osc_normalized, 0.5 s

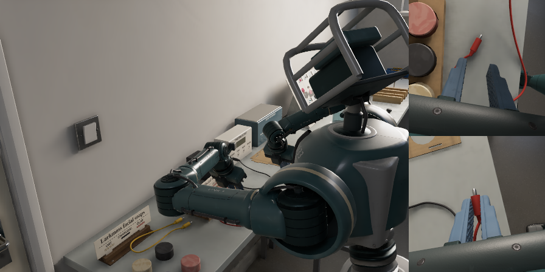R 360 -422 921, -1 -50 -86, -100 4 -1, 11. L 422 -161 934, -5 -50 -87, -100 9 0, 28. Base. Camera -174 842 1604, 54 -75 -37, -82 -57 -4

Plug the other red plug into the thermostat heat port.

[0.000, 0.000, 0.000, 0.000, 0.000, 0.000, 0.99, 0.005, -0.068, -0.097, 0.000, 0.000, -0.144, 0.48, 0.000, 0.000, 0.000]
